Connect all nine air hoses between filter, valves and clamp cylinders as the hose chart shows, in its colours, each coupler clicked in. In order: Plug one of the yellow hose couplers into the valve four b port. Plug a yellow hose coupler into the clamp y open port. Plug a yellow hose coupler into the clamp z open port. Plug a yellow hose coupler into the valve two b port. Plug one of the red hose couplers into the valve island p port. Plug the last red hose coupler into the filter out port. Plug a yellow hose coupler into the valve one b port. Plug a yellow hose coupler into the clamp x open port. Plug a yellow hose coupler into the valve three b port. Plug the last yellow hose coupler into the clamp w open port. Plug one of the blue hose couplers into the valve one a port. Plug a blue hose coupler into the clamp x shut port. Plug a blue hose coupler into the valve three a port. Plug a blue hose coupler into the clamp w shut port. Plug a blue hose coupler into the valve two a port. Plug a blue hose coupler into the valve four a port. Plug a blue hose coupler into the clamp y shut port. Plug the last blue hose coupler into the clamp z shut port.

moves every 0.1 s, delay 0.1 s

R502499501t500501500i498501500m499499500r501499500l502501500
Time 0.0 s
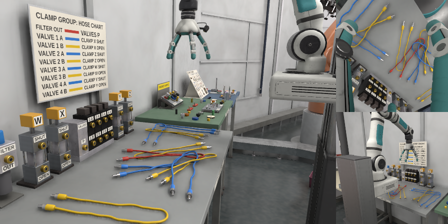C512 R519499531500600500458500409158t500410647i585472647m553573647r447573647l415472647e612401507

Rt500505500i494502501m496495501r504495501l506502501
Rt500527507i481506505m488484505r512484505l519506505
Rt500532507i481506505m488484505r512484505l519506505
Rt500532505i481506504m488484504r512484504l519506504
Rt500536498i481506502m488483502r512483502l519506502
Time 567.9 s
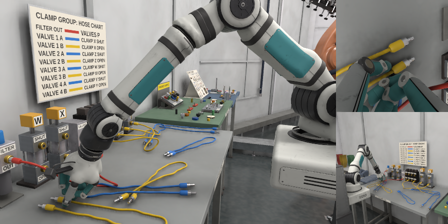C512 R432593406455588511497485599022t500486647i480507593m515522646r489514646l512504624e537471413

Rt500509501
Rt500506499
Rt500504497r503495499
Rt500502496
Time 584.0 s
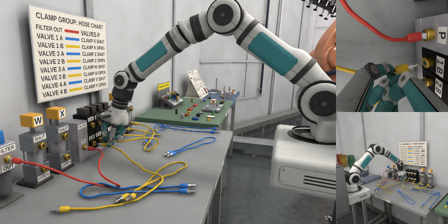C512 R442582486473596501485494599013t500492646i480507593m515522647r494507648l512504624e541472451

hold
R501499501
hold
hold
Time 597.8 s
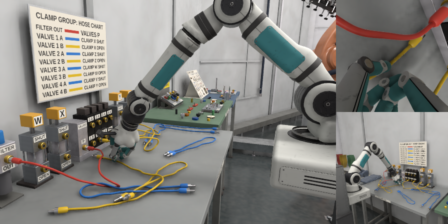C512 R451593479464589529539486591024t500484646i480507593m516521646r490515647l512504624e543465441

hold
hold
hold
Rt500502500r501498500
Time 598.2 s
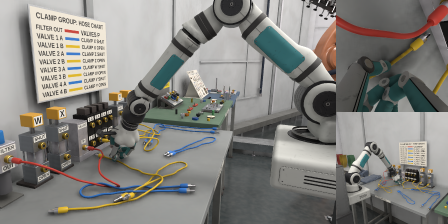C512 R451593479464588529539486591024t500484646i480507593m516521646r490515647l512504624e543465441

Rt500508500r505493499
hold
Rr505493499
Rr504494499
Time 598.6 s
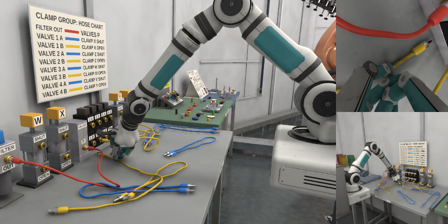C512 R451593479464588529539486591014t500491646i480507593m516521646r494509646l512504624e543466441

Rt500501500
R501499501
hold
Rt500502499
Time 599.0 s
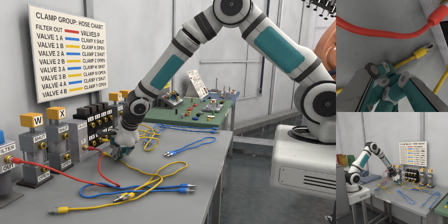C512 R451593479464588529539486591012t500491647i480507593m516521646r496505646l512504624e543466441

Rt500503498
hold
hold
R503499499
R505499498
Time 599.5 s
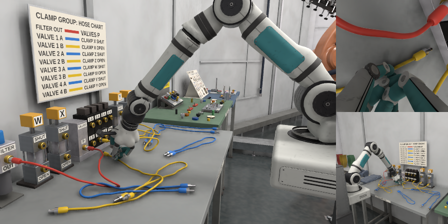C512 R451593479464588529539486591011t500492646i480507593m516521646r496506646l512504624e543465441

R507499497
R508499496
R509499496
R509498496
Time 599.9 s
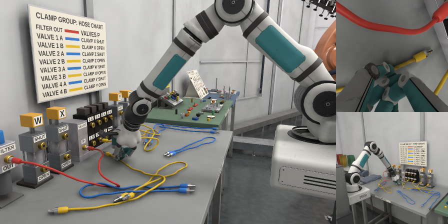C512 R453593477464588529539486591011t500493646i480507593m516521646r496506646l512504624e545464440

R509499496
R509500495
R509499496
R509499496
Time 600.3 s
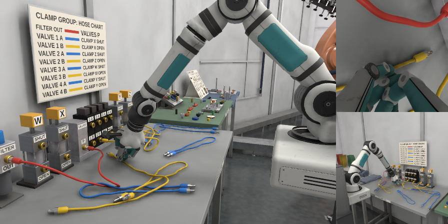C512 R457593475464588529539486591011t500493646i480507593m516521646r496506646l512504624e547462439

R507499497
R506499498
hold
hold
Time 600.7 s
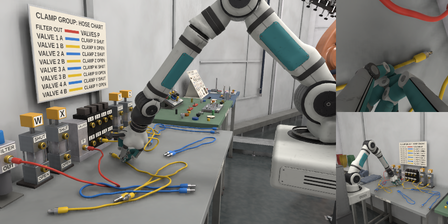C512 R459593474464588529539486591011t500493646i480507593m516521646r496506646l512504624e548461439

hold
Rt500496500r495506501
Rt500492501
Rt500493500r495507501
Rt500497499
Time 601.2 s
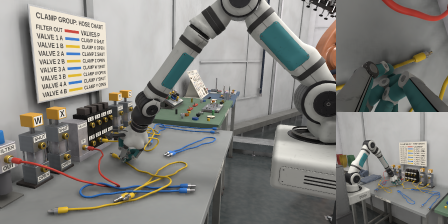C512 R459593474464588529539486591018t500488646i480507593m516521646r493510646l512504624e548461439

hold
Rt500501499r499501500
hold
Rt500499500
Rt500498501
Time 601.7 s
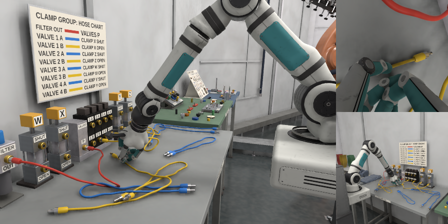C512 R459593474464588529539486591021t500487645i480507593m516521646r491513647l512504624e548461439

Rt500498502
Rt500498502
hold
hold
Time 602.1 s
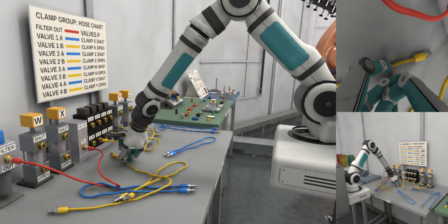C512 R459593474464588529539486591022t500485646i480507593m516521646r491513647l512504624e548461439

hold
hold
R501498499
R500495499
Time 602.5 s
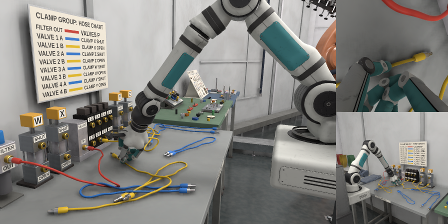C512 R459593474464588529539486591022t500485647i480507593m516521646r491513647l512504624e548461439

R498493499
R497492500500501501500
R496494502500503501500
R495496505500505500500
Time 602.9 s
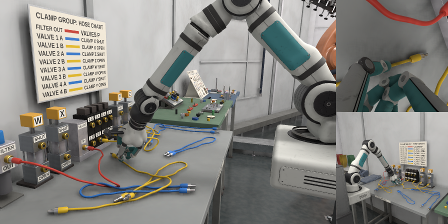C512 R457590474464588530541486590023t500484647i480507593m516521646r491513647l512504624e548460438

R493498507500506500500
R493499507500506500500
R494499507500506500500
R493498508501506501500
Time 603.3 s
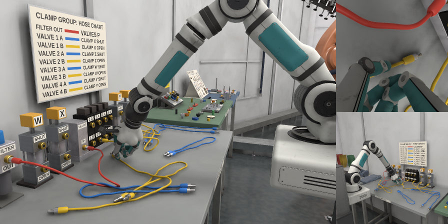C512 R454590477467588533549486586023t500484647i480507593m516521646r491513647l512504624e546463439

R493498508501506501500
R494499507500506500500
R495499506500505500500
R497499505500503500500
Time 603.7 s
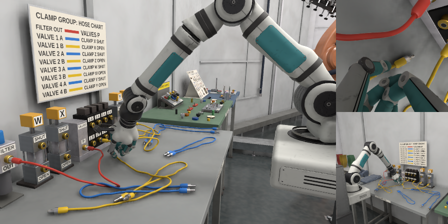C512 R451590480470588537556485582023t500484647i480507593m516521646r491513647l512504624e543465439

hold
R501499501500501501500
hold
hold
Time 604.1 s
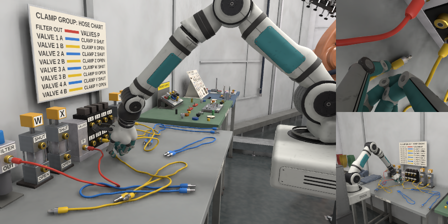C512 R450590480470588537557486581023t500484647i480507593m516521646r491513647l512504624e543466439

R500500501
R500502502500500499500
R501504502
R501504502
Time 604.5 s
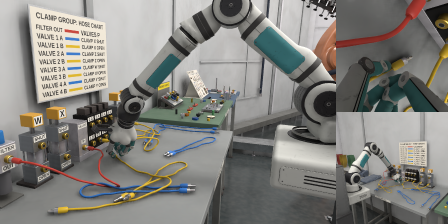C512 R450591481471588537557485581023t500484647i480507593m516521646r491513647l512504624e542467440

R501504501
R501504501
R501504500
hold
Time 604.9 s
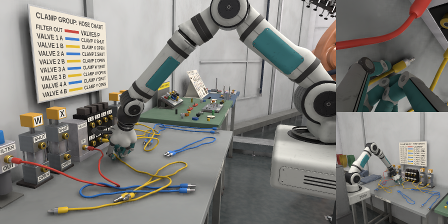C512 R450593481471588537557485581023t500485647i480507593m516521646r491513647l512504624e541468440

R502501500
Rt500500499
hold
Rt500500498r499500500
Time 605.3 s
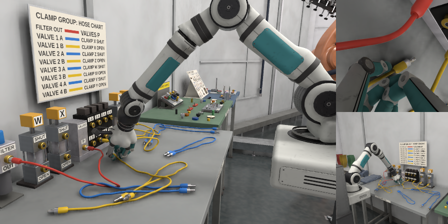C512 R450593481471588537557485581022t500485645i480507593m516521646r492513646l512504624e541468440

Rt500508499r504492499
Rt500511500
Rt500508501
Rr501496499
Rt500504498
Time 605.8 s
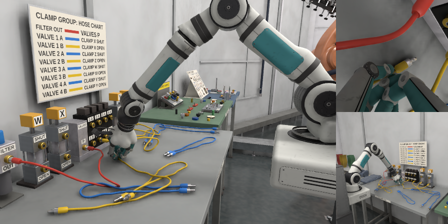C512 R450593481471588537557485581014t500492646i480507593m516521646r495509647l512504624e541468440

Rt500509494r502494498
Rt500510493
hold
Rt500508494
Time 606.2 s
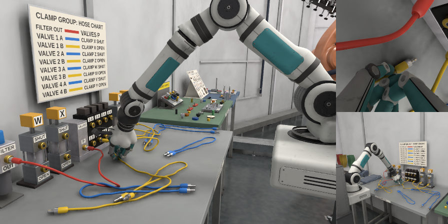C512 R450593481471588537557485581013t500492646i480507593m516521646r495509647l512504624e541468440

Rt500506496
Rt500504498
Rt500503498
hold
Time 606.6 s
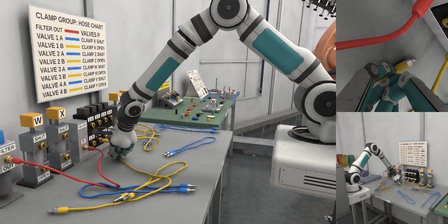C512 R450593481471588537557485581013t500492646i480507593m516521646r495508647l512504624e541468440

R501500501t500503498
R501499501
R501498501t500504498
R501495501r502495498
R501493501
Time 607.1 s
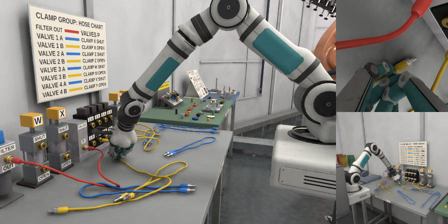C512 R450593481471588537557485581014t500491647i480507593m516521646r495508647l512504624e541467440

R501491500
R501491500r502495498
R501491500
R501492501
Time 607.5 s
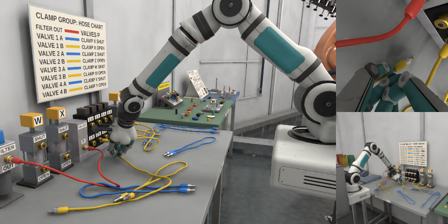C512 R450589481471588537557485581013t500491647i480507593m516521646r495507648l512504624e543466440

R501494500
hold
hold
hold
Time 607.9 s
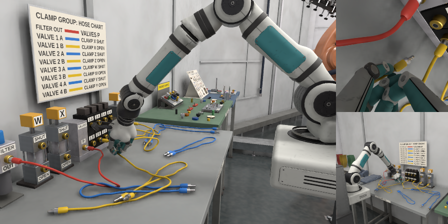C512 R450588481471588537557485581013t500491647i480507593m516521646r495507648l512504624e543465439

R501498502500497500500
R500497503500494500500
R500496503500492500500
R500496503500490500500
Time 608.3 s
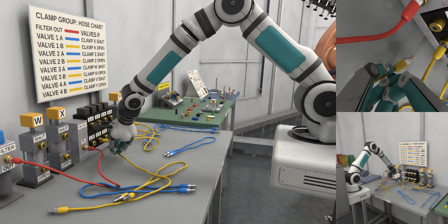C512 R450588482469588535552485584013t500491647i480507593m516521646r495507648l512504624e544465440

R499496503500488500500
R499496504500488500500
R499495503500488500500
R498495503499488501500
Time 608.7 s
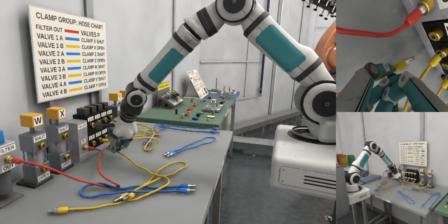C512 R449586483463588529537485592013t500491647i480507593m516521646r495507648l512504624e545464442

R499496504499488500500
R499496504500488500500
R498496503500488500500
R499496503500488500500
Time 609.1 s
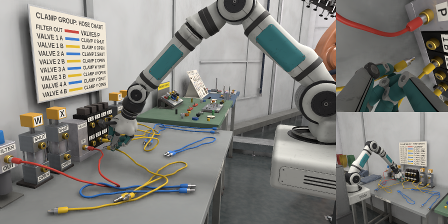C512 R447584484458588521517485597013t500491647i480507593m516521646r495507648l512504624e547463445

R499496504500488500500
R498495504500488501500
R497496504500490501500
R495497503500493500500
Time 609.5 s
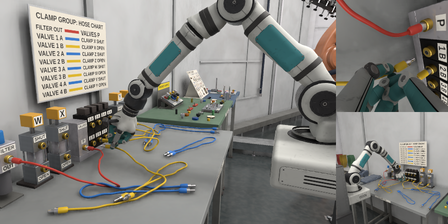C512 R446583485455588514501485599013t500491647i480507593m516521646r495507648l512504624e548463447

R494498503500496500500
R493499504
R494499504
R496499503
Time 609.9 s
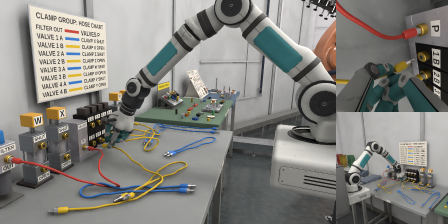C512 R442583486454588512497485599013t500491647i480507593m516521646r495507648l512504624e546465448

hold
hold
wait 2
R500498500
R500497500500500502500
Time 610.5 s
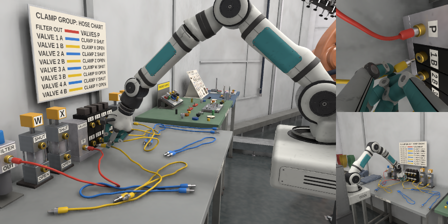C512 R442583487454588512497485599013t500491647i480507593m516521646r495507648l512504624e546466448

R500496500501500502500
R500496500501500502500
hold
hold
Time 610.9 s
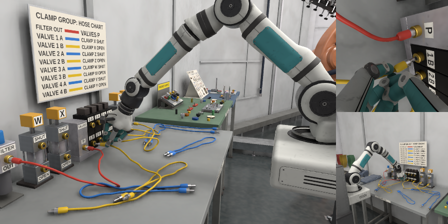C512 R441582486452587513498484599013t500491647i480507593m516521646r495507648l512504624e546465448

hold
R501498501
R500498501
R499498502
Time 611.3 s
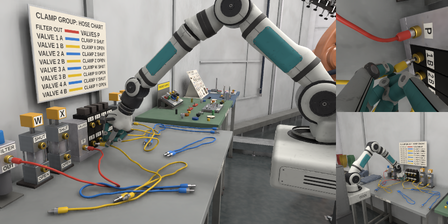C512 R441582486452587513498484599013t500491647i480507593m516521646r495507648l512504624e546465448

R499499502
R499499501
R499499501
hold
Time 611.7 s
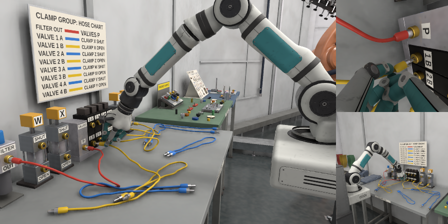C512 R440582487452587513498484599013t500491647i480507593m516521646r495507648l512504624e546466448

R499498502
hold
R499499501
hold
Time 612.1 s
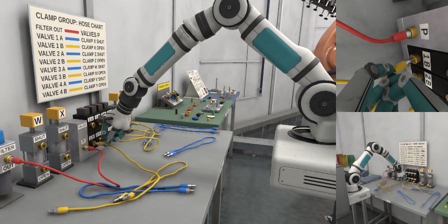C512 R439582487452587513498484599013t500491647i480507593m516521646r495507648l512504624e545466448

hold
hold
R500498501
R498499502
R497499502
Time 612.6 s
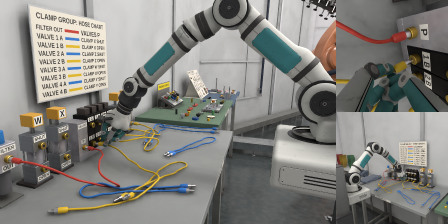C512 R439582487452587513498484599013t500491647i480507593m516521646r494507648l512504624e545467448

R497499502
R497499502
R497499502
hold
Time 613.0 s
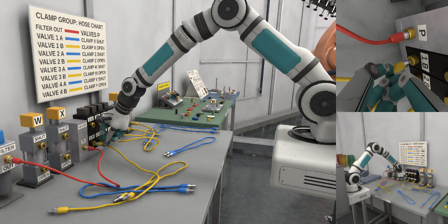C512 R437582488452587513498484599014t500491647i480507593m516521646r492505648l512504624e544468449

hold
Rt500503498
hold
hold
